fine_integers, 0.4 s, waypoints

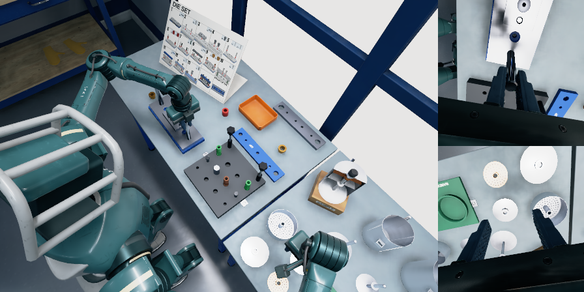R 401 -398 1056, 0 0 -100, 0 100 0, 62. L 415 187 985, 0 0 -100, 100 0 0, 15. Base. Camera 191 -316 1808, 29 38 -88, 80 -60 1
40104,-39826,105590,-12,31380,1,6152,41493,18688,98524,22239,22146,-27,1528,0,0,0

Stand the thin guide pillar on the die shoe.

40146,-39733,105613,1,31423,10,6152,41493,18688,97724,22248,22160,11,32,8,-3,2
